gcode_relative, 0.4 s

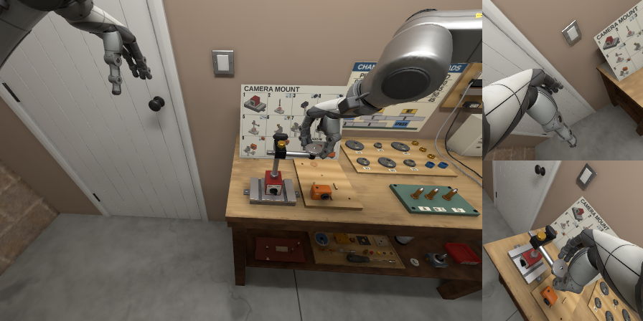R 524 -162 217, -1 -1 -100, 91 41 -1, 44, tips 14 20 134, 25 80 135, 7 81 135, -11 43 71. L 585 291 354, 0 0 -100, -100 0 0, 104, tips 9 10 133, 25 -112 135, 7 -113 135, -11 -113 131. Base. Camera 140 5 485, 77 4 -64, 5 -100 0

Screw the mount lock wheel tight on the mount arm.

T1 G91 G1 X1.6 Y0.3 Z0.5 A0.0 B-0.3 C7.7 S22.6
T1 M100 (thumb) -0.5 5.1 -0.9
T1 M100 (index) 0.0 -3.1 -1.0
T1 M100 (middle) 0.0 -1.4 0.0
T2 G91 G1 X0.0 Y-0.3 Z0.0
